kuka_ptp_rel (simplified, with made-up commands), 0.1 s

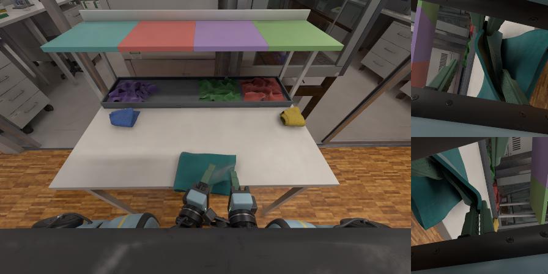R joints 51 31 -91 134 -50 -99 -10, 371 -90 886, 97 0 -24, 24 0 97, 4. L joints 52 26 -91 126 -50 -74 -7, 377 -19 878, 90 -40 -16, -18 0 -98, 73. Torso joints 434. Base. Head 0 52. Camera 175 0 1338, 62 0 -78, 0 -100 0

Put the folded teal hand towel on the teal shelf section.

R: PTP_REL {A1 -0.05, A2 0.06, A3 -0.03, A4 -0.04, A5 -0.05, A6 0.05, A7 0.08}
R: GRIP(0.0)
L: PTP_REL {A1 -0.51, A2 -0.01, A3 0.28, A4 0.17, A5 -0.41, A6 -1.18, A7 -0.28}
L: GRIP(69.3)
